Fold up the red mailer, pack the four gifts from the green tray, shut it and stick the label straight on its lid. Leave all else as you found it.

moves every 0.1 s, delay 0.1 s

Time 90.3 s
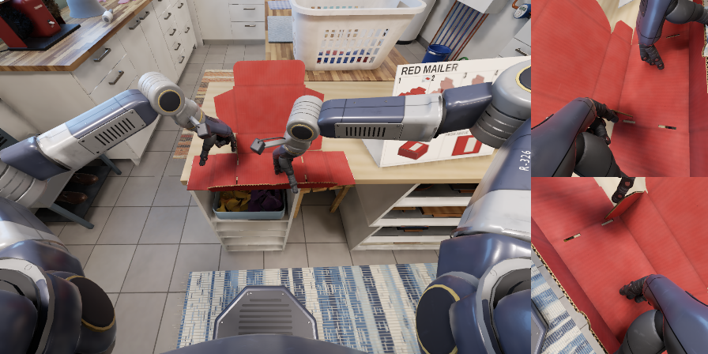C554 R511616335516593466466538586096t515488623i521604625m504606625r488607621l472604602e584535307 L459602350490599491426487434069t515512623i515399625m506456575r490460566l478461560e385561291 E500554

Rm500521495 L485465487506501493500
L496475483508500491500i500497499
L507491479509500489500
L514501476510500488500
L517505475511500488500
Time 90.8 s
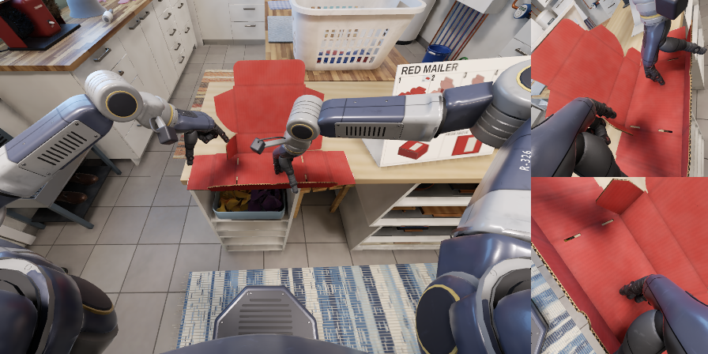C554 R512615335516593466466538586096t515488623i521604625m504606625r488607621l472604602e584535307 L460593341507600506426510434072t515512623i515394624m506456575r490460566l478461560e377566276 E500554

L519507475511500488500e495532468
L518510476511500488500e498533465
L513520479509500489500
L508532483507500491500
L504541487506500494500
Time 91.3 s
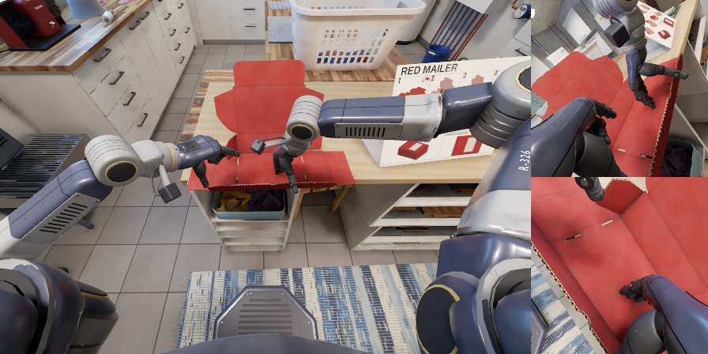C554 R512616335516592465466538586096t515488623i521604625m504607625r488607621l472604602e584535307 L468603329528592525431538438072t515512623i515394624m506456575r490460566l478461560e377587256 E500554

L501543491505501495500
L500530504e506511485
L500513519
L501504526500501500500
L501501527500502500500
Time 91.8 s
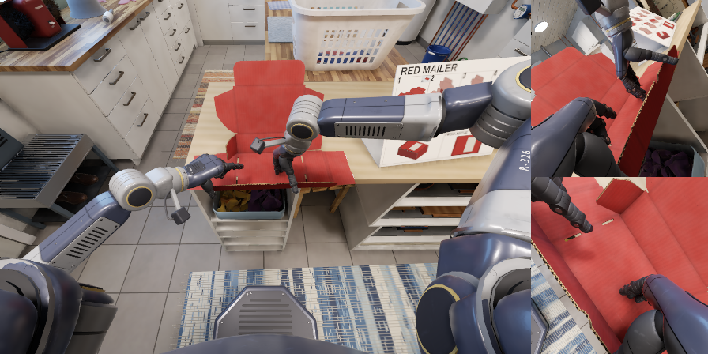C554 R512615335516592465466538586096t515488623i521604625m504609625r488607621l472604602e584535307 L469612336532590528432543441072t515512623i515394624m506456575r490460566l478461560e381594252 E500554

Rm500518495 L503498525500503500500
L507496524500504500500
Rm500515496 L512495522500504500500
L516494519500504500500t501499500
Rm501514496 L520495515500504500500
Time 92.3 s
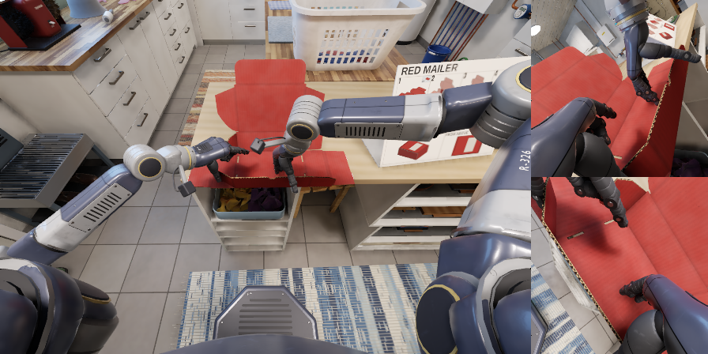C554 R511616336516593466466537586096t515488623i521604625m504610624r488607621l472604602e584535307 L475609347534591525427542446073t515514622i515394624m506456575r490460566l478461560e382590268 E500554

Rm501513497 L523497511500504500500e507492527
Rm501512497 L525498507501504500500t500498501
L525499503501504500500t500497501
Rm500512498 L523501498500504500500t500496501
Rm500511498 L520503495500503500500t501496501
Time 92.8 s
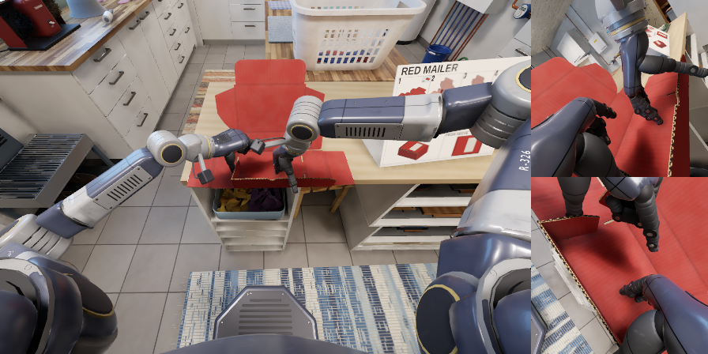C554 R511616336516593466466537586096t515488623i521604625m504609624r488607621l472604602e584535307 L486608349535591523423542451073t515513622i515394624m506456575r490460566l478461560e387588280 E500554

L519504493500503499500t501496501
Rm500510499 L517504493500503499500
L510503495
Rm500509499
Rm500509499 Lt502499500
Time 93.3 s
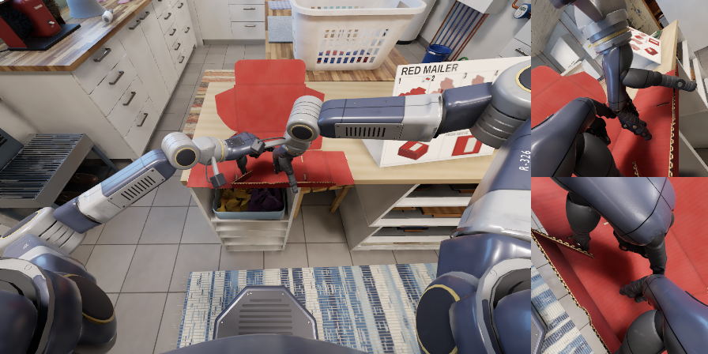C554 R511616336516593466466537586096t515488623i521604625m504609625r488607621l472604602e584535307 L493609346537591521422542454070t515510623i515394624m506456575r490460566l478461560e390590282 E500554

hold
Rm500508499 Lt502498500
hold
Rm500507500
hold
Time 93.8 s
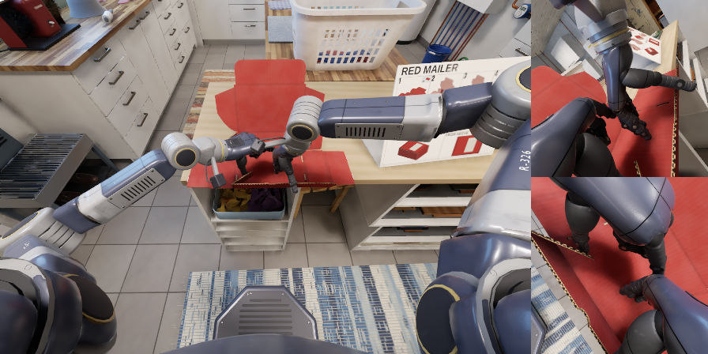C554 R511616336516593467466537586096t515488623i521604625m504608625r488607621l472604602e584535307 L493609346537590521422543454067t516508623i515394624m506456575r490460566l478461560e390590282 E500554

Lt501499500
Rm500506500 L501501500
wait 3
Rm501506500 L491500506e495493500
Rm501505500 L482498512500499500500
L476499512500497500500t500500501
Rm500505500 L475497507500497500500t499500500
Rm500505500 L476484502500498500500t499503500
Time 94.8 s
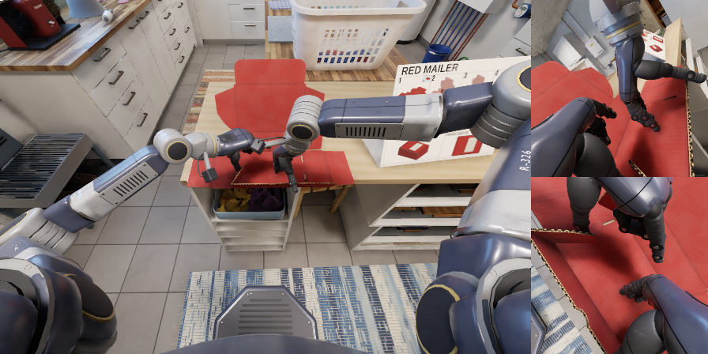C554 R511616336516593467466537586096t515488623i521604625m504607625r488607621l472604602e584535307 L485608350536591522423543452068t516508623i515394624m506456575r490460566l478461560e387588278 E500554

L477470498t499504500
L477465493e485482491
Rm500504500 L475469488501500499500e485486484
L469486479502501496500e488507464
L462504471504502494500e496528445
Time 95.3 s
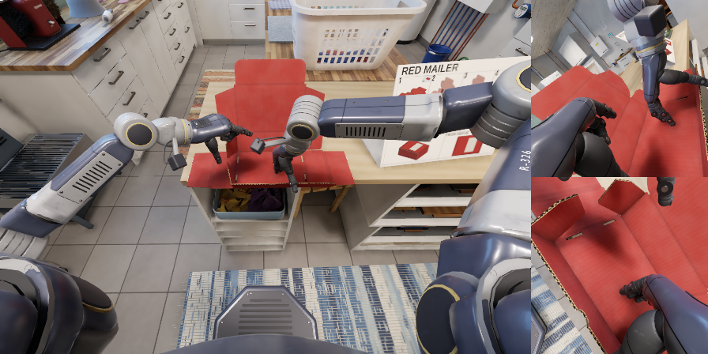C554 R511616336516593467466537586096t515488623i521604625m504607625r488607621l472604602e584535307 L469593345538589524425545452071t515512623i515394624m506456575r490460566l478461560e379584268 E500554

Rm500504500 L459511467504502493500e505536437
L459512466504501493500e513533437
Rm501503500 L460513466504501493500e519529441
L462514468504502493500e524525449
L467523475504503493500e527523461
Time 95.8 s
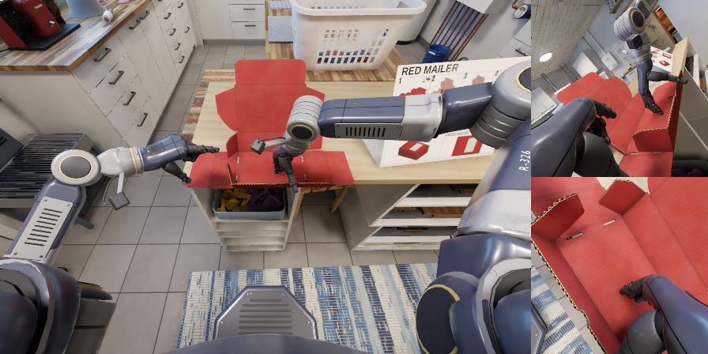C554 R511616336516593466466537586096t515488623i521604625m504608625r488607621l472604602e585535307 L449598330549581531430558458072t515512623i515394624m506456575r490460566l478461560e387602235 E500554

L471535482503503493500
Rm500502501 L476545489503503494500
Rm500502501 L479550493503503494500
Rm500501501 L483552496503503494500e526520504
L488552498502503496500e521517509
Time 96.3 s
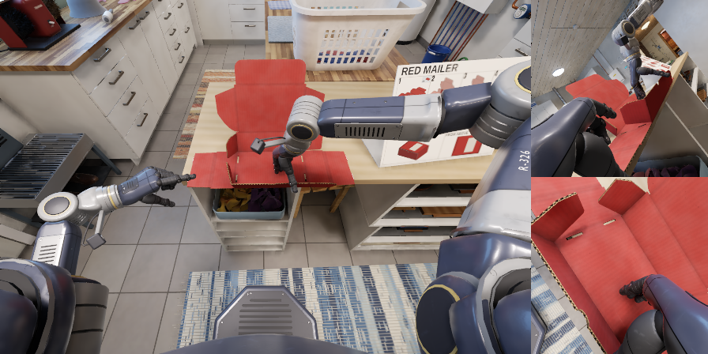C554 R511616336516593466466537586096t515488623i521604625m504607625r488607621l472604602e585536307 L435618323561572534437570465072t515512623i515394624m506456575r490460566l478461560e404614227 E500554

L497552502501502498500e514511510
L504549505e508507510
Rm501501501 L507531510
L508511514
L508502516
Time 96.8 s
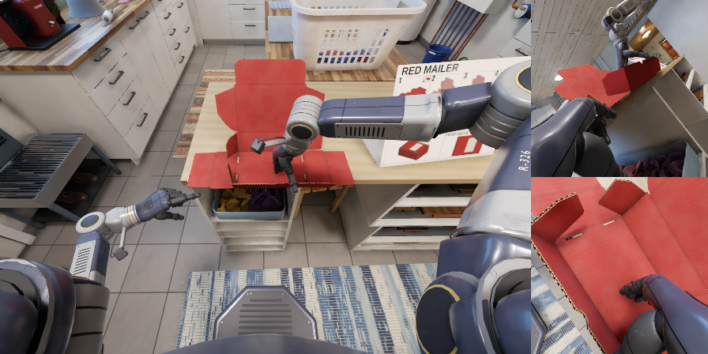C554 R511616336516593466466537586096t515488623i521604625m504607625r488607621l472604602e585535307 L435639326564569534439573468072t515512623i515394624m506456575r490460566l478461560e408618233 E500554

L507499516
L505490510500501500500
L503481504500503499500
L502477502501504498500e486492507
L503476503501505498500
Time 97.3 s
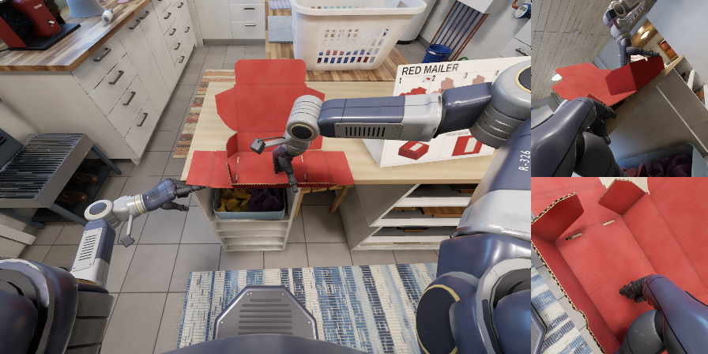C554 R511616336516593466466537586096t515488623i521604625m504607625r488607621l472604602e585535307 L438634331566568532438573470071t515512623i516395624m506456575r490460566l478461560e403616237 E500554

L506477503501507498500
Rm500501502 L509478503501507497500
L511479502501506497500
L512481502501506497500i499497499
L509489501i500496499
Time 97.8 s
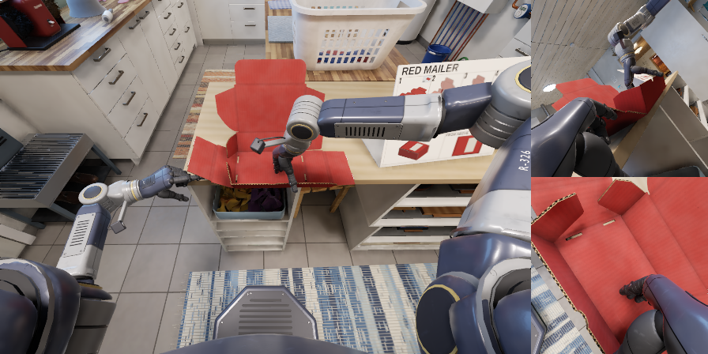C554 R511616336516593467466537586096t515488623i521604625m504606626r488607621l472604602e585535307 L442622333572565525438576479070t515512623i515397624m506456575r490460566l478461560e398613244 E500554

Rm501501501
L501501500501500500500i500496498
hold
Li500496498
Rm501501500 Li500494498
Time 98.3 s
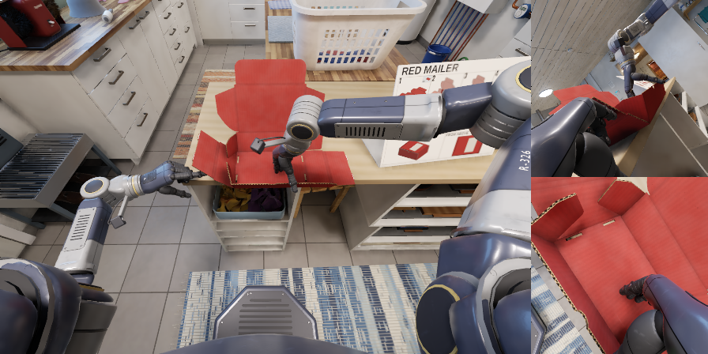C554 R511616336516593467466537586096t515488623i521604625m504606626r488607621l472604602e585535307 L443620333573564523439577481070t515512623i515397625m506456575r490460566l478461560e398613244 E500554

hold
L502500499i500493497
hold
Li501496498
L501501499
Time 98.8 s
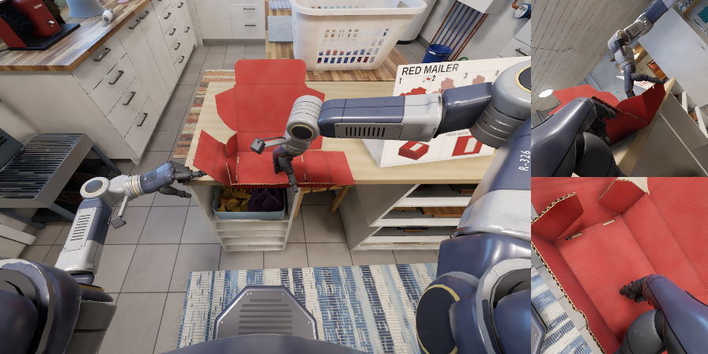C554 R511616336516593466466537586096t515488623i521604625m504607625r488607621l472604602e585535307 L443620333573564523439577481071t515512623i515395624m506456575r490460566l478461560e398613244 E500554

hold
Rm500501501
Li501494498
hold
hold
hold
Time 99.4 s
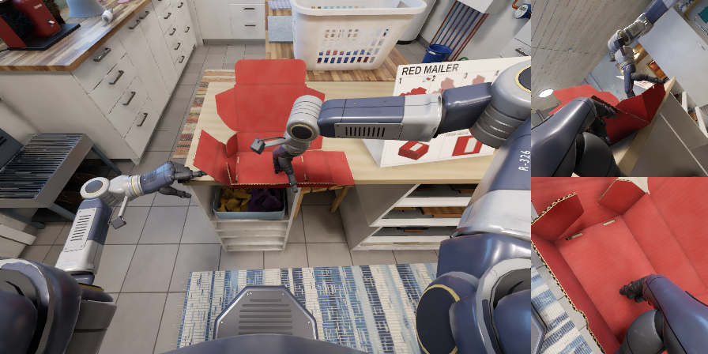C554 R511616336516593466466537586096t515488623i521604625m504607625r488607621l472604602e585535307 L443620333573564523439577481072t515512623i516392623m506456575r490460566l478461560e398613244 E500554

hold
Li500498499
hold
Li500499500
Rm501500502
Li500500499
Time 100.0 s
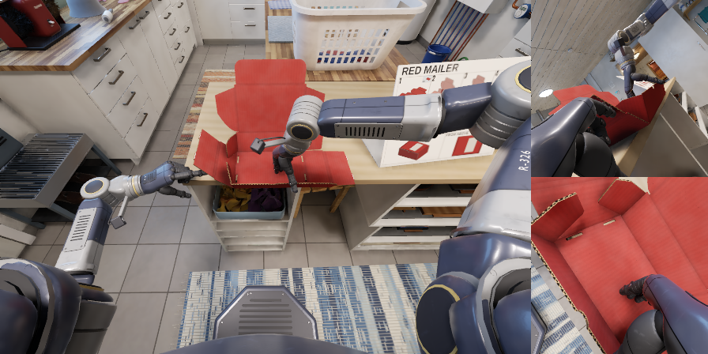C554 R511616336516593466466537586096t515488623i521604625m504607625r488607621l472604602e585535307 L443620333573564523439577481072t515512623i515392623m506456575r490460566l478461560e398613244 E500554

hold
Rt502511502 Li500499499
Rt504525502
Rt505539503 Li500495498
Rt504537500
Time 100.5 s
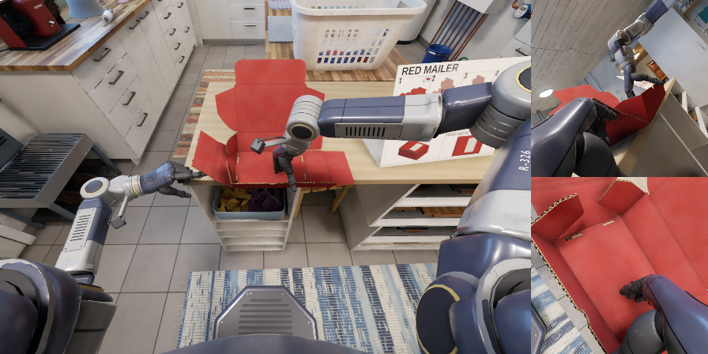C554 R511616336516593466466537586084t518506625i521604625m504607626r488607621l472604602e585535307 L443620333573564524439577481070t515512623i515398625m506456575r490460566l478461560e398613244 E500554

Rt503535496 Li501493498
Rt503535491
Rt504533487 Li501494498
Rt503525490 Li500495498
Rt501517494
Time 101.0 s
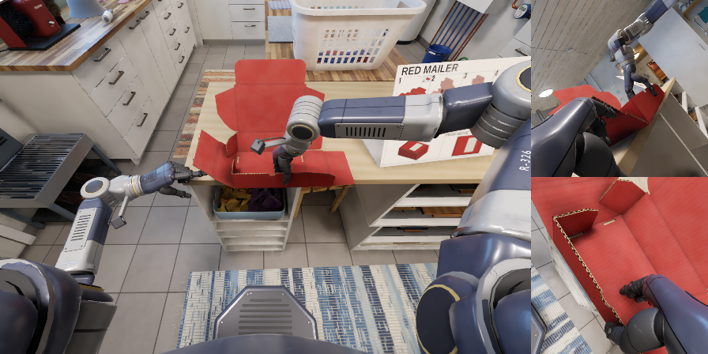C554 R512616336516593467466537586052t522540623i521604625m504610625r488607621l472604602e585535307 L443620333573564524439577481072t515512623i515393623m506456575r490460566l478461560e398613245 E500554

Li500498499
L500501501
Li500499499
hold
hold
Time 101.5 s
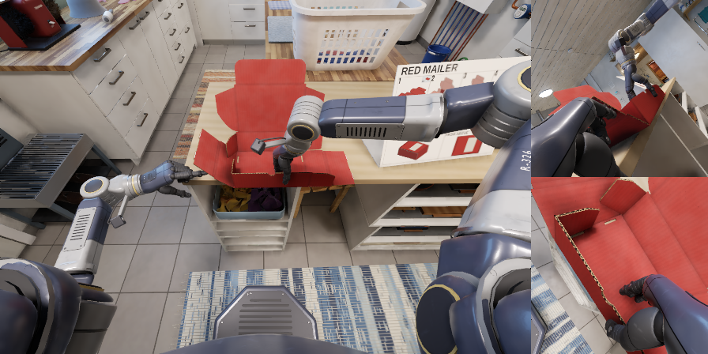C554 R512616336516593467466537586052t522540623i521604625m504610625r488607621l472604602e585535307 L443620333573564524439577481071t515512623i515396624m506456575r490460566l478461560e398613245 E500554

Li500499500
Li501498499m500500501
Li502497499m499499513r500500503l501501501
Li503498500m498487534r499497528l502503515
Li504498500m498458547r497470552l498487540
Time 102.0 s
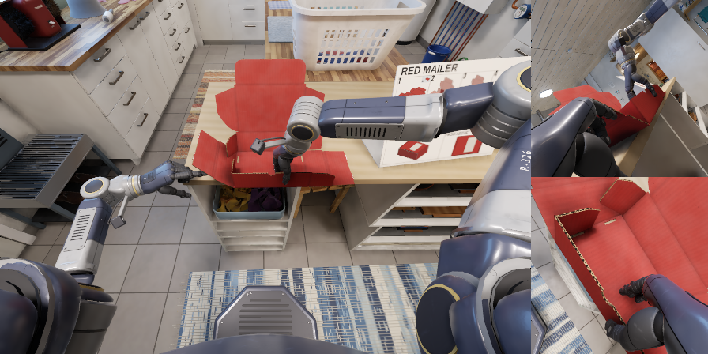C554 R512616336516593467466537586052t522540623i521604625m504611625r488607621l472604602e585535307 L443619333573564523439577481070t515512623i516396624m506457582r490460568l479462561e398613245 E500554

Li504498500m499446536r495442551l494455546
Lm500455516r499443529l491434526
Li503498500m500473502r500460505l494451505
Lm500487499r501482497l499477494
Li502497499l500492496
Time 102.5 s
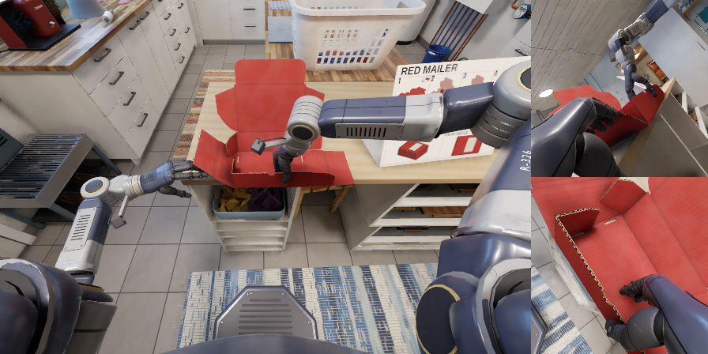C554 R512615336516593466466537586052t522540623i521604625m504610625r488607621l472604602e585535307 L443619333573564523439577481096t515512623i521397625m504396625r487396623l471401605e398613245 E500554

Ll501495497
Li500498499m500498500
hold
hold
hold
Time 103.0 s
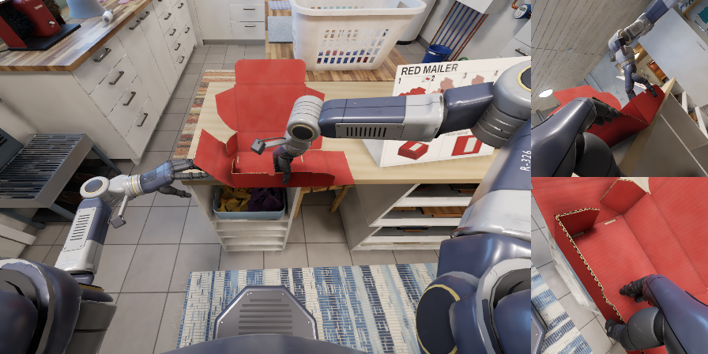C554 R511616336516593467466537586052t522540623i521604625m504610625r488607621l472604602e585535307 L443619333573564524439577481096t515512623i521398625m504394625r487393621l473398603e398613245 E500554

hold
hold
hold
hold
hold
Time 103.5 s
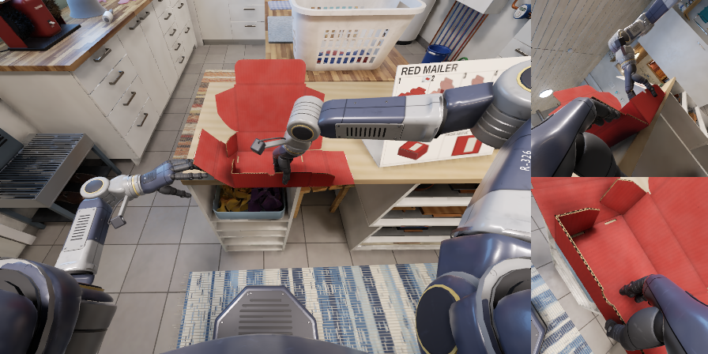C554 R511616336516593467466537586052t522540623i521604625m504610625r488607621l472604602e585535307 L443620333573564524439577481096t515512623i521398625m504394625r487393621l473398603e398613245 E500554

Lm501498500
hold
L502501501t500490501i500504500m500505500r500507500l500505503
L506495507500501500500t500484501i500510500m500512500r500513500l500510505
L510491512500502500500t500485501m500511500r500513500l500510505e491493513
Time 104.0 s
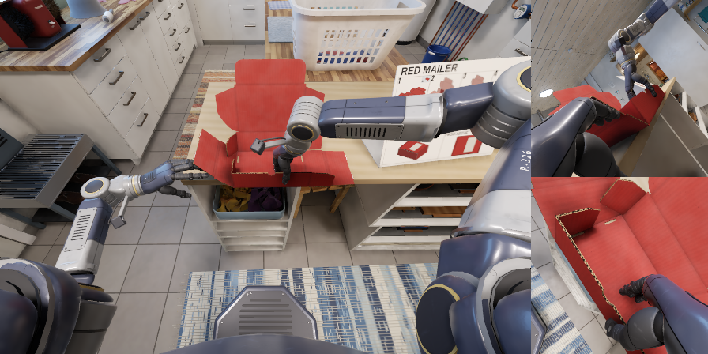C554 R512615336516593467466537586052t522541623i521604625m504611625r488607621l472604602e585535307 L444618334573564523439577481086t515503624i521404627m504400626r487400621l473403606e398612246 E500554

L512490513500502500500t500493500m500511499r500513500l500504502
L512490513500502500500t500495500i500505499m500504500r500506500l500504501
L512490513500503500500i500504500m500505500r500505500l500503501
L513489513500503500500t500498500i500499500m499500500
L513491513500503500500t500492500i500502500m500502500
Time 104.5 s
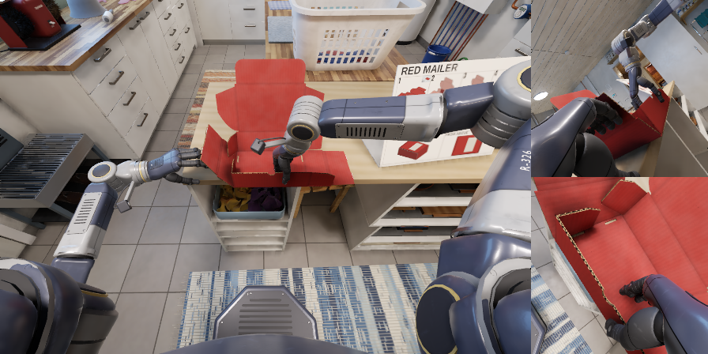C554 R512615336516593467466537586051t522541623i521604625m504611625r488607621l472604602e585535307 L450611340574564520438577484066t515494624i521412626m504412625r487412621l473412610e394608256 E500554

L514492512500503500500t500486500i500505500m500503500
L516490511500504500500t500501500i500501500m500502500
L517491509500505500500e496490519
L517491507500505500500i500496500
L518491506500505500500i500495500
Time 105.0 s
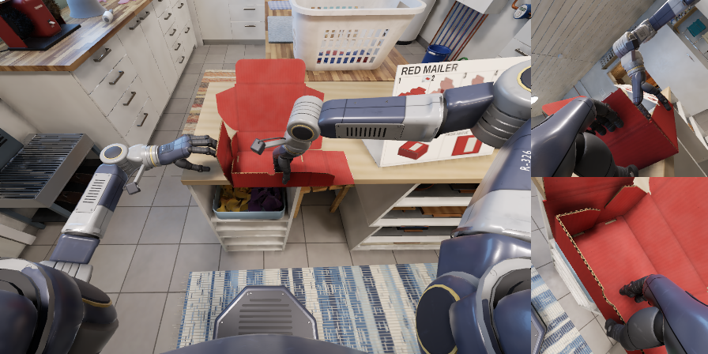C554 R511615336516593467466537586052t522541623i521604625m504610625r488607621l472604602e585535307 L459606346576564513437577489062t515492624i521416626m504414625r487413621l473412610e393604266 E500554

L519493504500505500500i500495499
L519497503500505500500
L518500502500504500500
L518503502500503500500i500496500
L518508501i500495500e504500507
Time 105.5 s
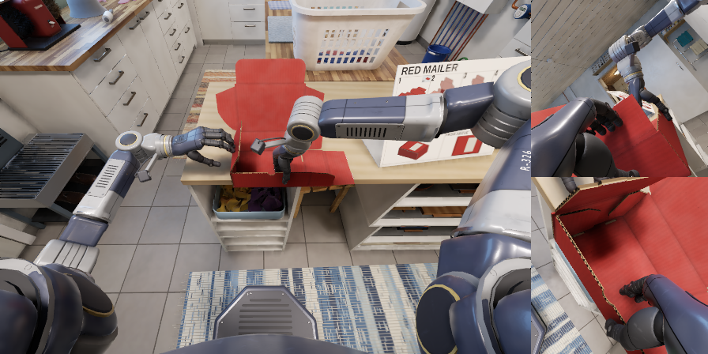C554 R512615336516593467466537586051t522541623i521604625m504610625r488607621l472604602e585535307 L468603347577564506436577495064t515493624i521414625m504414625r487413621l473412610e395603273 E500554

L517513500500501502500
L515516500500500506500i500499500
L512517500499500511500i500502501m500498501
L508517500499500515500i500503501
L506516500498500518500
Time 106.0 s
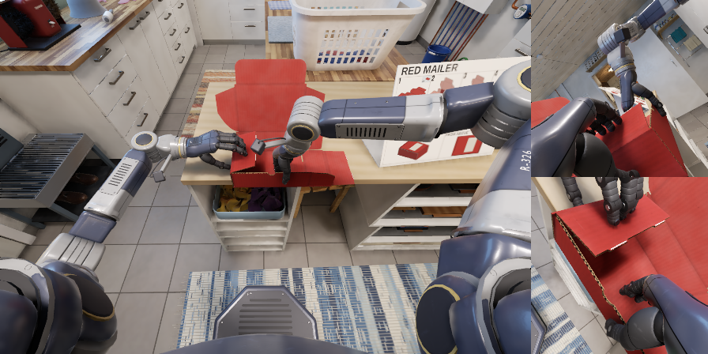C554 R512616336516593467466537586051t522541623i521604625m503610625r488607621l472604602e585535307 L474609348568573506427568495067t515493624i521411626m504411624r487413621l473412610e395601276 E500554

L504515500498500519500i500502500e487477512
L503514500498500518500i500503500
L502514500499500512500i500504500m501505501
Lm501506501
Li500505500m501507501
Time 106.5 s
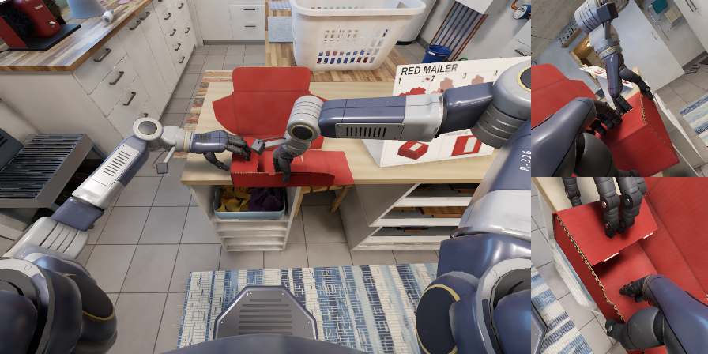C554 R512615336516593467466537586051t522541623i521604625m503611625r488607621l472604602e585535307 L474611348553585505415553494068t515493624i521411625m504409625r487413621l473412610e391593280 E500554

Lm500507501
L502511499499501501500i500505500m500508501
L502507499499501494500m500508501
L501503500500501488500i500505500m501508501
L497496500501500485500m501507500
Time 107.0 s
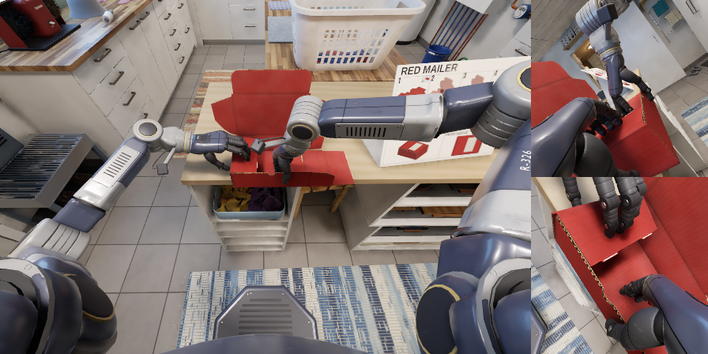C554 R511615336516593467466537586051t523541623i521604625m504611625r488607621l472604602e585535307 L474611347559580505420559494064t515493624i521414625m504413626r487413621l473412610e393598278 E500554

L494492499501500485500
L495495500i500499500
L499502500i500497500m500501499
L504509500499500503500m500500499e497496502
L506513500499500507500m500499499
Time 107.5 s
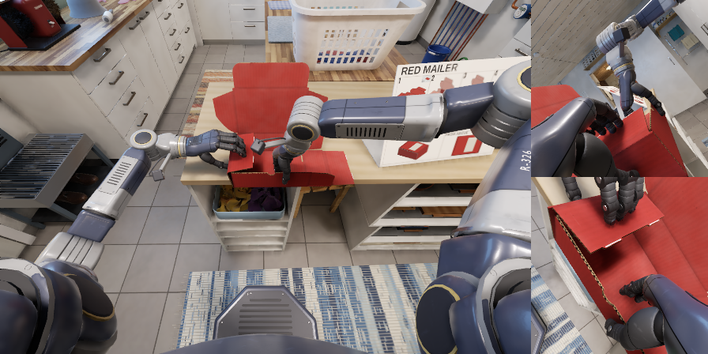C554 R511615336516593467466537586051t523541623i521604625m504610625r488607621l472604602e585535307 L473608347571570506430572495063t515493624i521415625m504416625r487413621l473412610e395602275 E500554

L504513501499500512500m500501500
L502512501499500515500
L501511500498500516500i500501501
L501512500498500515500
L502513501499500511500m499507501
